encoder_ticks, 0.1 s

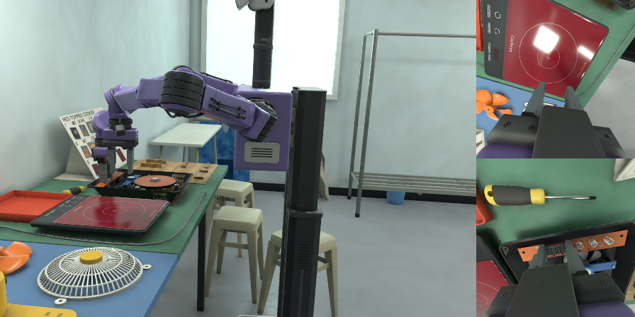R joints 115 -13 4 61 19 -64 35, 618 -121 59, -1 -1 -100, -9 -100 1, 38. L joints 120 52 63 112 -45 -97 -2, 465 205 179, 0 1 -100, -100 -7 0, 41. Torso joints 734. Base. Camera 108 1468 510, 1 -98 -22, -100 -1 4
3361,1904,2095,2738,2266,1320,2445,38,3413,2637,2762,3322,1539,941,2030,41,734,0,0,2048

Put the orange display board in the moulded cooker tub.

3356,1903,2093,2734,2265,1320,2447,0,3412,2636,2762,3320,1539,941,2029,41,734,0,0,2048
